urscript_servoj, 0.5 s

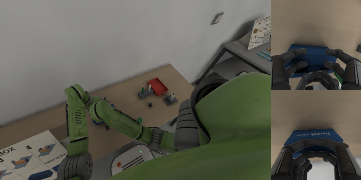R joints -42 -18 42 96 125 129 83, 406 40 82, 32 8 -94, 1 100 8, 0, tips 18 -6 130, 18 4 130, -18 5 130, -18 -5 130. L joints -14 -19 68 62 147 131 -112, 469 39 83, 3 -26 -96, 12 -96 27, 43, tips 18 30 131, 18 -29 130, -18 -30 130, -18 30 130. Torso joints 713. Base. Camera 93 -32 748, 50 -25 -83, -45 -89 0
servoj([-0.7250, -0.3214, 0.7261, 1.6840, 2.1781, 2.2441, 1.4542]) # right
rq_move(255) # right
set_thumb([0.018, -0.006, 0.130]) # right
set_index([0.018, 0.004, 0.130]) # right
set_middle([-0.018, 0.005, 0.130]) # right
set_ring([-0.018, -0.005, 0.130]) # right
servoj([-0.2368, -0.3356, 1.1789, 1.0741, 2.5681, 2.2903, -1.9632]) # left
rq_move(167) # left
set_thumb([0.018, 0.030, 0.131]) # left
set_index([0.018, -0.029, 0.130]) # left
set_middle([-0.018, -0.030, 0.130]) # left
set_ring([-0.018, 0.030, 0.130]) # left
set_torso([0.713])
set_base([0.000, 0.000, 0.0000])

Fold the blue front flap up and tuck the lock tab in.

servoj([-0.7287, -0.3216, 0.7204, 1.6832, 2.1816, 2.2406, 1.4610]) # right
rq_move(254) # right
set_thumb([0.019, 0.009, 0.118]) # right
set_index([0.018, -0.019, 0.111]) # right
set_middle([-0.018, -0.019, 0.111]) # right
set_ring([-0.018, 0.019, 0.111]) # right
servoj([-0.2281, -0.3428, 1.1525, 1.0914, 2.6033, 2.2539, -1.9482]) # left
set_index([0.018, -0.030, 0.130]) # left
set_middle([-0.018, -0.044, 0.137]) # left
set_base([0.000, 0.000, -0.0005])
